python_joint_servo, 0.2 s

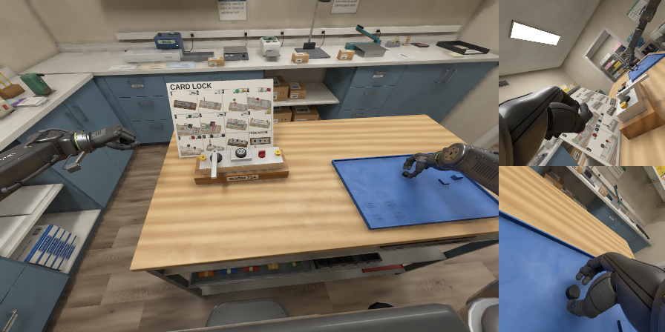R joints 74 72 -99 47 106 -32 -3, 516 -670 29, 0 1 -100, 91 -42 0, 34, tips 13 16 105, 20 62 105, 5 62 105, -9 34 56, -18 33 50. L joints 78 59 -92 56 -4 68 76, 598 319 171, 29 -62 -73, -24 69 -68, 0, tips 29 -54 85, 17 -35 54, 4 -34 54, -8 -32 49, -19 -32 46. Torso joints 783. Base. Head -5 48. Camera 133 -7 551, 66 -6 -75, -9 -100 0
right.servo_j([1.293, 1.256, -1.725, 0.828, 1.843, -0.561, -0.058])
right.gripper.move(0.034)
right.move_thumb(0.013, 0.016, 0.105)
right.move_index(0.020, 0.062, 0.105)
right.move_middle(0.005, 0.062, 0.105)
right.move_ring(-0.009, 0.034, 0.056)
right.move_little(-0.018, 0.033, 0.050)
left.servo_j([1.362, 1.025, -1.606, 0.979, -0.066, 1.195, 1.326])
left.gripper.move(0.000)
left.move_thumb(0.029, -0.054, 0.085)
left.move_index(0.017, -0.035, 0.054)
left.move_middle(0.004, -0.034, 0.054)
left.move_ring(-0.008, -0.032, 0.049)
left.move_little(-0.019, -0.032, 0.046)
torso.move(0.783)
base.move(0.000, 0.000, 0.000)
head.move(-0.086, 0.838)

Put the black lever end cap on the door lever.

right.servo_j([1.268, 1.238, -1.717, 0.802, 1.865, -0.549, -0.078])
right.move_middle(0.005, 0.062, 0.106)
right.move_ring(-0.009, 0.034, 0.055)
left.servo_j([1.362, 1.026, -1.606, 0.980, -0.066, 1.195, 1.326])
left.move_thumb(0.029, -0.055, 0.085)
left.move_index(0.017, -0.035, 0.053)
left.move_ring(-0.008, -0.032, 0.050)
left.move_little(-0.018, -0.031, 0.046)
